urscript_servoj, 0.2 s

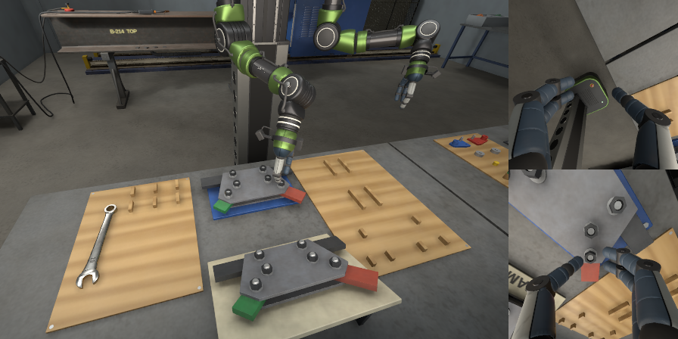R joints -16 10 76 -34 -66 -117, 557 -140 80, -2 2 -100, -79 62 3, 28, tips 0 -23 146, 12 22 147, -12 22 147. L joints 52 -6 108 40 -97 101, 349 451 164, -1 0 -100, 83 -57 -1, 55, tips 0 37 146, 12 -35 146, -12 -36 146. Torso joints 843. Base. Camera 1048 -388 537, -73 25 -63, 29 96 4
servoj([-0.2782, 0.1734, 1.3329, -0.5884, -1.1433, -2.0472]) # right
rq_move(198) # right
set_thumb([0.000, -0.023, 0.146]) # right
set_index([0.012, 0.022, 0.147]) # right
set_middle([-0.012, 0.022, 0.147]) # right
servoj([0.9109, -0.0999, 1.8858, 0.7004, -1.7005, 1.7566]) # left
rq_move(144) # left
set_thumb([0.000, 0.037, 0.146]) # left
set_index([0.012, -0.035, 0.146]) # left
set_middle([-0.012, -0.036, 0.146]) # left
set_torso([0.843])
set_base([0.000, 0.000, 0.0000])

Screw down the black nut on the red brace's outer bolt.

servoj([-0.2723, 0.2066, 1.2442, -0.6015, -1.0937, -2.0180]) # right
rq_move(197) # right
set_index([0.012, 0.023, 0.146]) # right
rq_move(143) # left
set_base([0.000, 0.000, 0.0004])
